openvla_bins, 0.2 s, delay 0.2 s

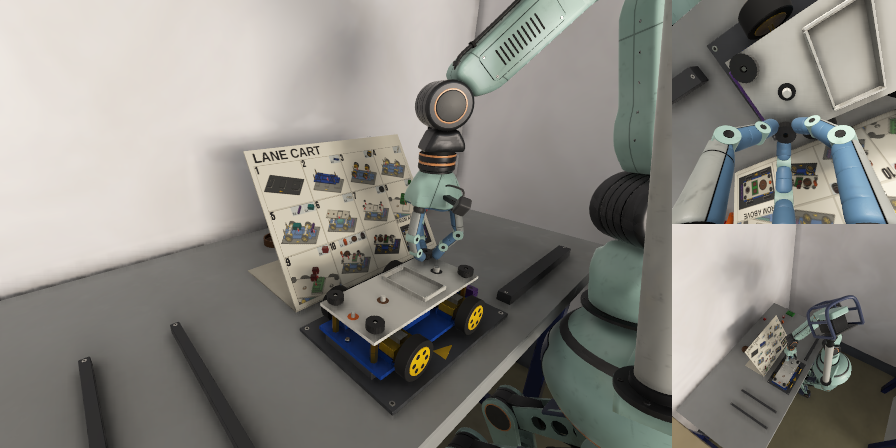R 167 49 605, 1 93 37, -95 -11 30, 19, tips 0 -15 146, 16 9 146, -15 9 147. Base. Camera 360, 0 -93 -37

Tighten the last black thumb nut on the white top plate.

127 128 127 128 212 162 7 128 128 128 128 128 128 128 128 128 128 128 128
